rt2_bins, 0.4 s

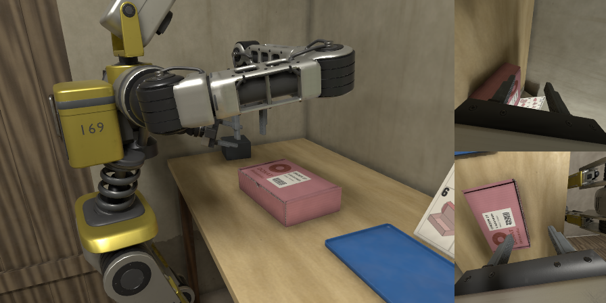R 329 -48 241, 1 0 -100, -100 4 -1, 70. L 421 193 160, 86 -44 -28, 24 -13 96, 60. Base. Camera -119 -773 477, 43 84 -32, 88 -47 -5

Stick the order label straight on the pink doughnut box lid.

0 126 128 130 128 128 128 92 128 128 128 128 128 128 116 128 128 128
